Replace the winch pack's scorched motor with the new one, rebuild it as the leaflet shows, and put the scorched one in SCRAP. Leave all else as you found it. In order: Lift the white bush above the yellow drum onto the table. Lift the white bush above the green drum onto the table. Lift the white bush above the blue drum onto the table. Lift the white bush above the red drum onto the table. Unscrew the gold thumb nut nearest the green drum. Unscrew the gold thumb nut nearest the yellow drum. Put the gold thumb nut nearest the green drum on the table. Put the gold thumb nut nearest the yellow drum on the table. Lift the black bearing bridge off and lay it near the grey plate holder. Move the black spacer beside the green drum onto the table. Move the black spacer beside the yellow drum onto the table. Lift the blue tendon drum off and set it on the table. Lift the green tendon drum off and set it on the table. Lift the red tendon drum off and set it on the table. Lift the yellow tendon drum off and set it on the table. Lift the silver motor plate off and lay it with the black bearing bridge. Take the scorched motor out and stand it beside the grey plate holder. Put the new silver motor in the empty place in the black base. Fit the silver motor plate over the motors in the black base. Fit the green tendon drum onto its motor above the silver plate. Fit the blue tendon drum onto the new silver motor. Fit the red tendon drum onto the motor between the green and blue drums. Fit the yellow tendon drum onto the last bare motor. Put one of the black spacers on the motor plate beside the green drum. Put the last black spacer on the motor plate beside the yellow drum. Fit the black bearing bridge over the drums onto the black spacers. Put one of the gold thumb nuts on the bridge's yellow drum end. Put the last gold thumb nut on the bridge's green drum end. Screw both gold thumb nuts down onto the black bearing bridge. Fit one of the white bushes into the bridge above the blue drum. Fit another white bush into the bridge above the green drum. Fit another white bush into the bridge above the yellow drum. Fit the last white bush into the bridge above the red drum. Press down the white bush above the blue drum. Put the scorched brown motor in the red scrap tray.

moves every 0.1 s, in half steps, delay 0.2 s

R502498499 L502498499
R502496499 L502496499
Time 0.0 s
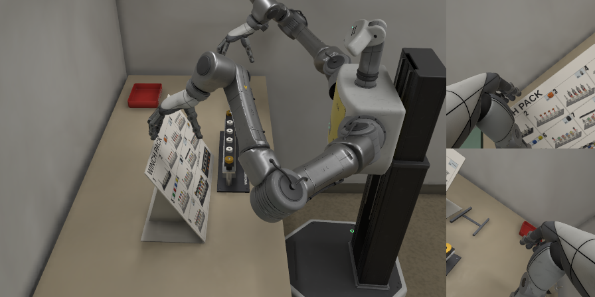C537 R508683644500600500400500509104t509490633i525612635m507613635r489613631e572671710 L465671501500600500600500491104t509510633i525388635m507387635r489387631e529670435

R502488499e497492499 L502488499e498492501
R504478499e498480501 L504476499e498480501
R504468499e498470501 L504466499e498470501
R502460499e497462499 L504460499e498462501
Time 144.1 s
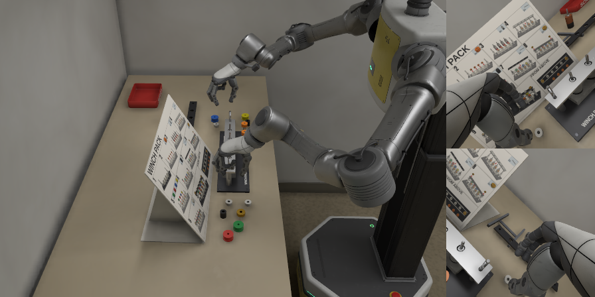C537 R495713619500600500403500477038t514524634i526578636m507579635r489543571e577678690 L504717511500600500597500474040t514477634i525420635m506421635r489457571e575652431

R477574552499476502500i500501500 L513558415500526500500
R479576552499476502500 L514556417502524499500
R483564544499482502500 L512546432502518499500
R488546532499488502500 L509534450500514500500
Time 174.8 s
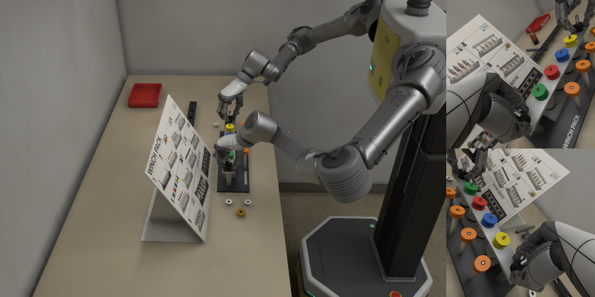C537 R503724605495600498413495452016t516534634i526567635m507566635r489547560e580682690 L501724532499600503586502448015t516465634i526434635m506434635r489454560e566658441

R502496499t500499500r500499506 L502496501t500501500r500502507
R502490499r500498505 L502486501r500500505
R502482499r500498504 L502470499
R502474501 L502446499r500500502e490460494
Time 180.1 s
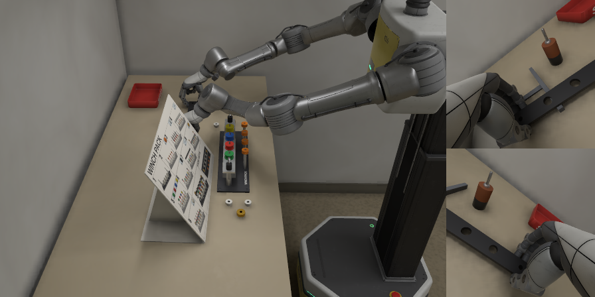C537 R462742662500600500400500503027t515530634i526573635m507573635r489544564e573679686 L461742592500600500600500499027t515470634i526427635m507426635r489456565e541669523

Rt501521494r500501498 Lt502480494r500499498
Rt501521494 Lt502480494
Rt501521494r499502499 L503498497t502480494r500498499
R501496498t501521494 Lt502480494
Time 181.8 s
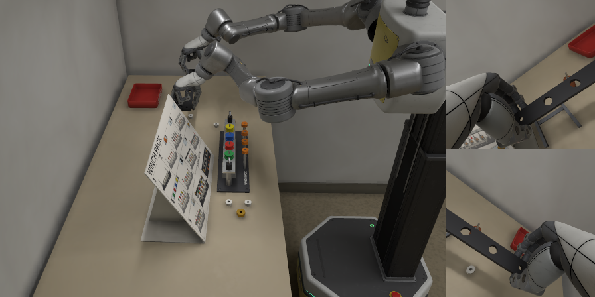C537 R466699658499600500400499503027t515530634i526573635m507573635r488547560e571660696 L464699587499600500600501499027t515470634i526427635m507427635r489453560e533648507

R547476431501500502500t501521494 L547476432498500501500t501480494
R551516423t501521494 L551518425499500502500t502480494
R552536421499498502500t501521494 L554538420t502480494
R554538418t501521494 L554542420500500500500t501480494e530526417
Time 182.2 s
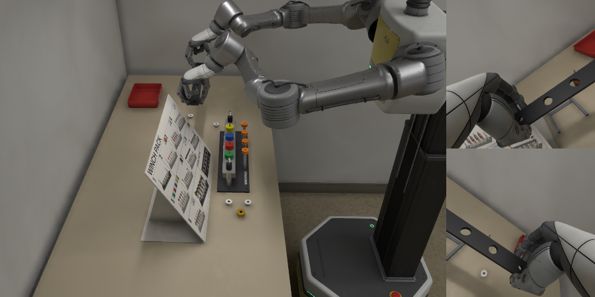C537 R474690645497600501400497503027t515530634i526573635m507573635r488547560e571657697 L473690574496600500600504498027t515470634i526427635m507427635r489453560e533643492

R556540420501500502500t501521494 L557542422501500502500t501480494e533522420
R556538420501500502500t501521494 L557540422t501480494
R554538420501500502500t501521494 L557540422498500501500t501480494
R552538421501500502500t501521494 L555540422499500502500t501480494
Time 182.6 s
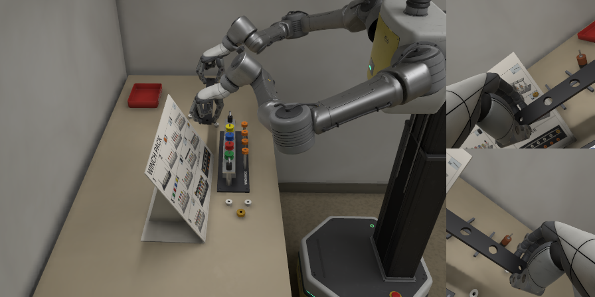C537 R485698628494600500400494503027t515530634i526573635m507573635r488547560e572666693 L484698557494600501600506498027t515470634i526427635m507427635r489453560e540649473

R554540420499498502500t501521494 L554542420t501480494
R553540423499498502500t501521494e495544460 L553542425500500500500t501480494e553514431
R543538438501500502500t501521494e494534464 L544540442500500500500t501480494
R528534459t501521494 L531536462t501480494
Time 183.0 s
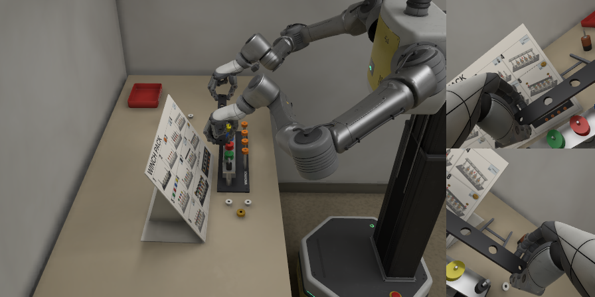C537 R497707611492600500400492502027t515530634i526573635m507573635r488547560e572677686 L496707540492600500600508499027t515470634i526427635m507427635r489453560e551654456

R513520482t501521494 L515522481500500500500t501480494
R505506495t501521494 Lt501480494
Rt501521494 Lt501480494
R502498501t501521494 Lt501480494
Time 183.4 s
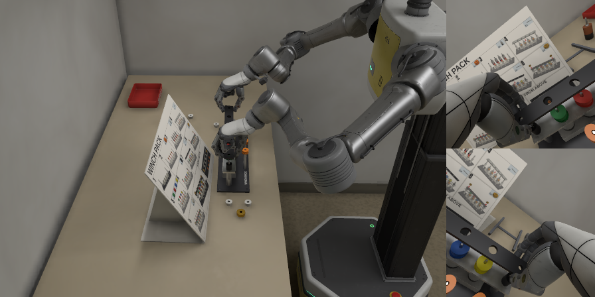C537 R502713603491600501400491503027t515530634i526573635m507573635r488547560e571683680 L501713533491600501600509499027t515470634i526427635m507427635r489453560e558657447

R504498501t501521494 Lt501480494
R507504502t501521494 L505502505t501480494
R508508506t501521494 L506508507t501480494
R507512504t501521494 L504512507t501480494
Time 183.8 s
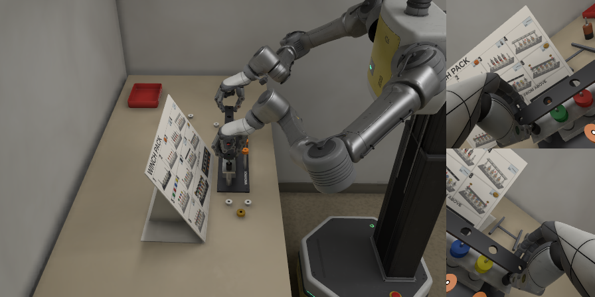C537 R502713603492600500400492503027t515530634i526573635m507573635r488547560e571684680 L501713533491600501600509499027t515470634i526427635m507427635r489453560e558657447

R505512503t501521494 L503510503t501480494
Rt501521494 L502506501t501480494
R502500499t501521494m499490497 Lt501480494
Rt501521494 Lt501480494
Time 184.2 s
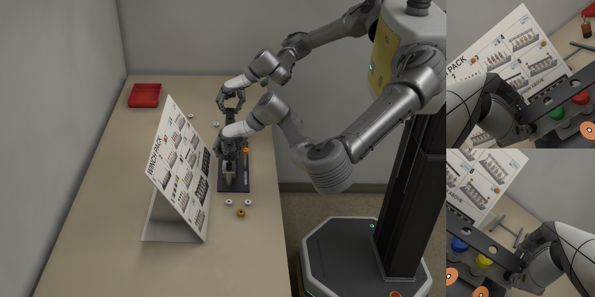C537 R503716604492600500400492503026t515530634i526573635m507573635r488547560e573685681 L501716534492600501600508499027t515470634i526427635m507427635r489453560e559659448

Rt501521494 Lt501480494
R502500499t501521493 Lt501480494
R504506499t501521493 L504506499t501480494
R504512499t501521493 L504514499t501480494
R504514499t501520493 L504514501t501480494m499510496
R504512499t501520494 L504510501t501480494
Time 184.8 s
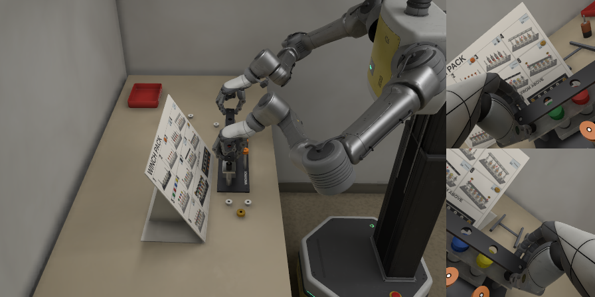C537 R503717604492600500400492503026t515531634i526573635m507573635r488547560e574685681 L501716534491600501600509499027t515469634i526427635m507426635r489453560e559659448

R504510499t501520494 L504510501t501480494
R504508499t501520494 L504508501t501480494
R504504499t501520494 L504504501t501481494
Rt501520494 Lt501481494
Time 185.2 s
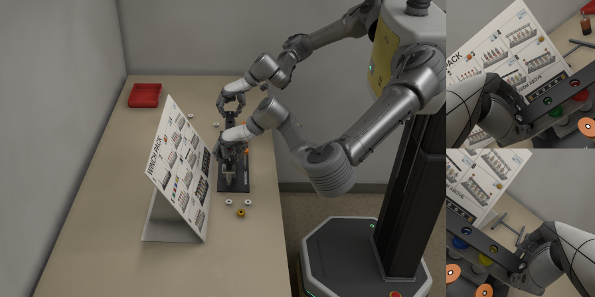C537 R503720604492600500400492503026t515531634i526573635m507574635r488547560e575687681 L501719534492600500600508499027t515469634i526427635m506426635r489453560e559661448

Rt501520494 Lt501481494
Rt501520494 Lt501481494
Rt501520494 Lt501481494
R502500499499500496500t501520494 L502502501499500496500t501481494
R502502499500500492500t500520494 L500502500500500492500t501481494
R500502500499500488500t500520494 L500502500501500487500t501481494
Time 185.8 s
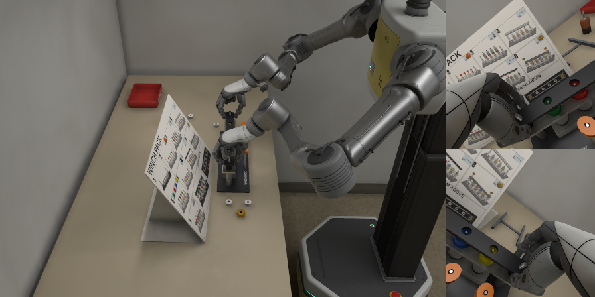C537 R503720604492600500400492503026t515531634i526573635m507574635r488547560e575687681 L502720534492600501600508499027t515469634i526426635m506426635r489453560e560662449

R500500500499500488500t500515496i499492498m500492497 L501500502499500490500t501486496i499509498m500508497
R500500500t500505499i500497499m500497499 L501500502498500494500t500495499i500503499m500503499
Rt500499500i500501500m500501500 Lt500500499i500499500m500499500
L502500499t500501500
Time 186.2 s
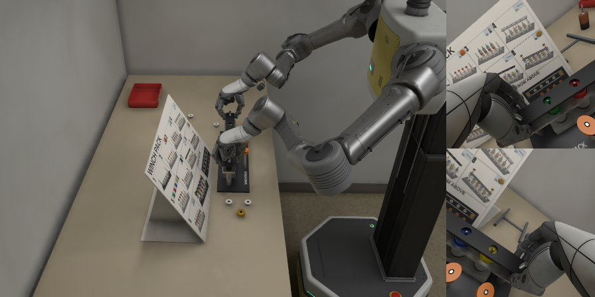C537 R503721604499600500400499503027t515530634i526573635m507574635r488547560e573686680 L501721534499600500600501499027t515469634i526427635m506426635r489453560e558660449

Ri500501500m500501500 Li500499500m500499500
R502500499t500499500i500501500m500501500 Li500499500m500499500
Rt500498500i500503500m500503500 Lt500502500i500497500m500497500
Rt499492500i500507500m500507500r500499503 Lt499507500i500494500m500494500r500501503
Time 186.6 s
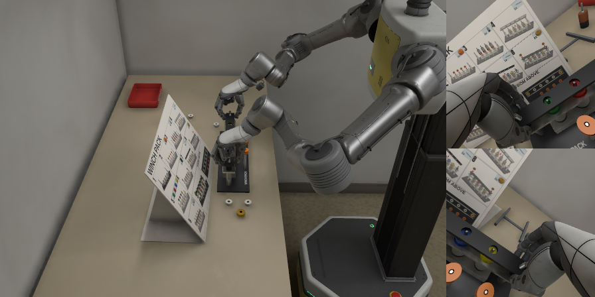C537 R503721604500600500400500503030t515528634i526575635m507575635r488547560e573686680 L501721534500600500600500499031t515472634i526425635m506424635r489453560e558660450

Ri500505500m500505500r501497507 Lt499508500i500495500r500501505
R501498502t499495500r501497507 L501498502t499505500m500497500r500501506
R501500504r501498507 Lr500501506
Ri499500500r500499505 Lm500501500r500501505
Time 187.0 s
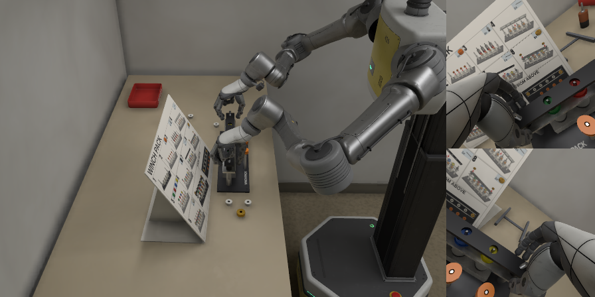C537 R503721604500600500400500503043t514522634i526581635m507581635r489545565e573686680 L501722534500600500600500499043t514478634i526419635m506419635r489454564e558660450

L502500501r500502504
Le496494501
Lr500501502
R502490499 L502490499r500500501
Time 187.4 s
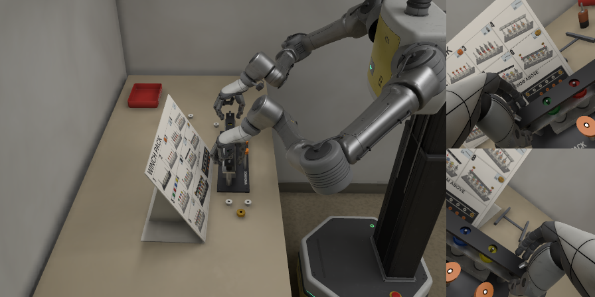C537 R502722604500600500400500503044t514521634i525581635m507581635r489543571e573686680 L501722534500600500600500499044t514479634i526419635m506419635r489456570e558660450

R502478499 L502478499
R502464501500498500500t501503500i500497500m500496500 L503462497500502500500t500497500i500504500m500503500
R504448507502496499500i500499500m500499500e484470511 L504448493500504500500t500498500i500502500m500501500
R504452522500488500500t501510499i500496500m500496499r500501499e496462530 L509452473500512500500t501491499i499505499m500504499r500500498
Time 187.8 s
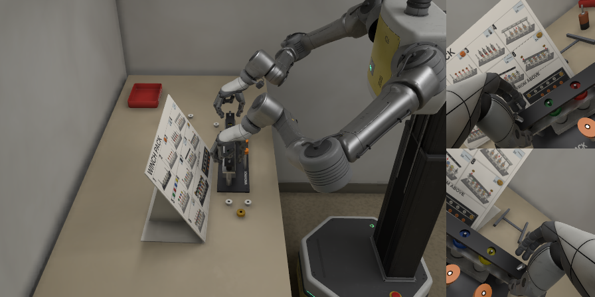C537 R502719604500600500400500503044t514521634i525581635m507581635r489543571e572685680 L501719534500600500600500499043t514479634i526419635m506420635r489456571e557658450

R505474540500476500500t500502500i500498500m500498500r500500501 L517476443500524500500t500499500i500502500m500501500r500501500
R507494552500468500500t500504499i500497499m500497499r500501500 L524500423500532500500t500497500i500503500m500502500r500500499
R507504554500464500500t499497500i500499500m500499500r500500501 L525518418502534499500t500491498i500506499m500505499r500500498
R507524552500466500500 L522540423501530498500t500501500i499500500m500499500r500500501
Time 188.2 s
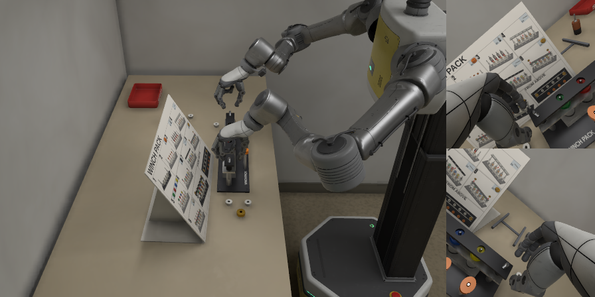C537 R503711611500600500401500489034t515527634i525577635m507577635r489543571e573678687 L503712525499600499599500486034t515473634i525423635m506423635r489457571e562651442

R507550554498472501500m500500501 L519562428499528498500i500498501m500499501e555490459
R506572550498474501500 L517576435500526500500i500496501r500500502e546500470
R504586545500476500500 L517578437502526501500
R504584536500480500500 L517570443502522499500
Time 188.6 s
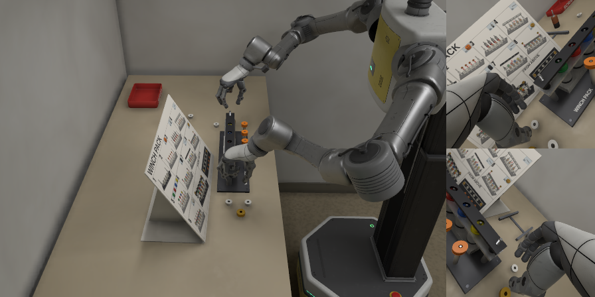C537 R504719622500600500406500466035t514525634i525577635m507577635r489544571e583673699 L508722509500600499593500463034t515473633i525424636m506423635r489457571e576646429

R506568527498484501500 L514556454500518500500
R505544519498490501500 L510534470500512500500
R503518510 L507514488500504500500
hold
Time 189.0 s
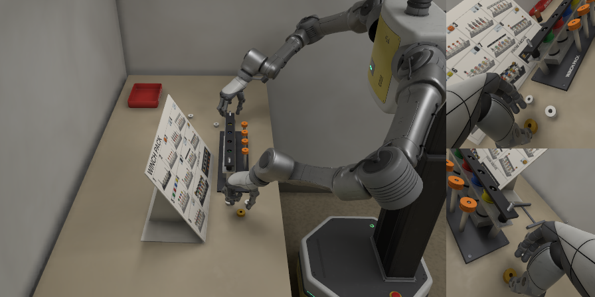C537 R505736629500600500412500453035t514525634i525577635m507576636r489544571e590675702 L510736498500600500586500449036t514475634i525423636m506423635r489457571e584647425

hold
hold
R502512501 L499510502
R502526501t500501501i500499500m500498500 L495524505t500499501i500502500m500502500
R504532501t501504501i500495500m500495500 L497530505t501496501i500505500m500505500
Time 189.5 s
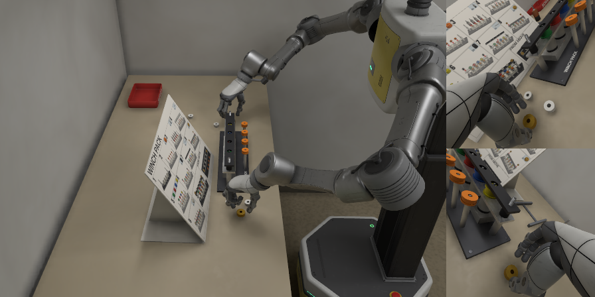C537 R505737630500600500412500452035t514525634i525577635m507576636r489544571e591675702 L511737497500600500586500448036t514475634i525423636m506423635r489457571e585648424

R504528501m500495500 L501528502i500505500m500505500
R502516501t501506500i500495500m500494500 L502516499t501495500i500505500m500505500
Rt501506500i500495500m500494500 Lt501495500i500505500m500505500
Rt501505500i500495500m500494500 Lt501495500i500505500m500505500
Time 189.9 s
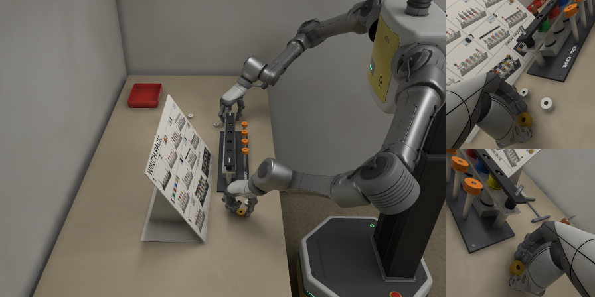C537 R505743630500600500412500452029t515528635i525573635m507572636r489544571e592678701 L510743498500600500586500448029t515472635i525427636m506427636r489457571e584652426

Rt500500499i500495500m500499500 Lt500498500i500506500m500505500
Rt500500499i500497500m500500499 Lt500496499i500502499m500502499
Rt501508498i500498499m500496498r500500499 Lt501490497i499503498m500504498r500500498
Rt502515497i500497499m500493498r500500497 Lt502484495i499505498m500505497r500500497
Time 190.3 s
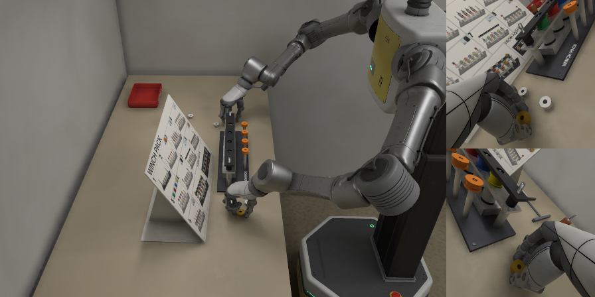C537 R505744630500600500412500452022t515530635i525568636m507569636r489544571e592679700 L510744498500600500586500448022t515469635i526432636m506431636r489457571e584653426

Rt501512498i500498499m500494499 Lt501484495i499506498m500507497r500500497
Rt501511498i499496499m500494498r500500497 L502498501t501486496i499508498r500500497
Rt501511497m499493497r500500497 Lt501487497m500508497r500500497
R502496501t501512497r500500497 L502496501t501487497r500500497
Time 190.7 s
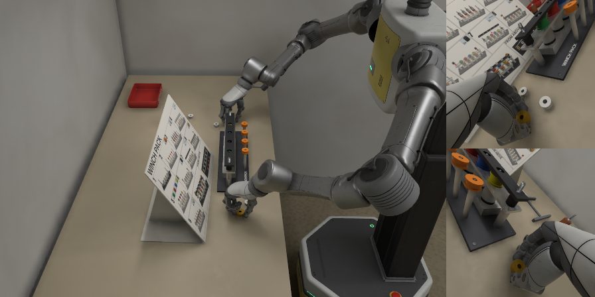C537 R505744630500600500412500452020t515532634i526568636m507569636r489544569e593679700 L510744498500600500586500448020t516467634i526431635m507431636r489457569e584653426

R502478501t501512496i499495498r500500497 L502480499t501489497i499506498m500507497r500500497
R501456498t501513496r500501497 L501458504500498500500t501490497i499504499m500506498r500499497
R500428485502508499500t501513496m500493497r500501497e478472504 L497434526500490500500t501490497r500499497
R498404471502518499500t501513497r500501497e468476497 L491418548500480500500t501489497m500505498r500499497
